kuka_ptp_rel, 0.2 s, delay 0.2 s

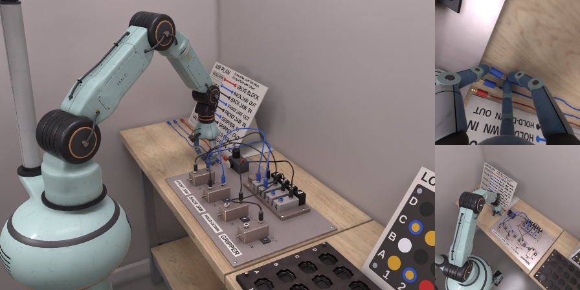R joints -16 46 93 1 36 -65, 522 163 12, 1 3 -100, 17 99 4, 26, tips 0 -43 145, 8 4 147, -9 5 147. Torso joints 318. Camera -279 -1015 755, 53 73 -44, 81 -59 -2

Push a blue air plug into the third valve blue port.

PTP_REL {A1 0.01, A2 -0.06, A3 -0.03, A4 -0.02, A5 0.09, A6 0.01}
GRIP(10.8)
SET_thumb({thumb_x 0.0, thumb_y 1.5, thumb_z 1.1})
